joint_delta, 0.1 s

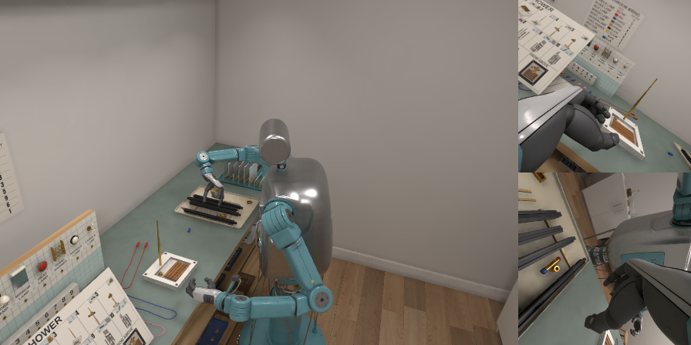R joints 72 57 -65 95 124 -96 -139, 417 -230 127, 13 53 -83, -97 24 0, 44, tips 15 7 125, 15 87 126, 6 44 75. L joints -28 14 38 126 101 -53 11, 347 302 111, 37 -89 -26, -93 -38 0, 31, tips 15 -23 125, 21 -70 125, 4 -70 125. Torso joints 252. Base. Camera 76 1346 1125, 7 -89 -46, -99 -10 6

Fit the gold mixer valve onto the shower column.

R500500500500500500500501t500500500i500500500m500500500 L500501500500499500501499t500500500i500500500m500500500 B503449530
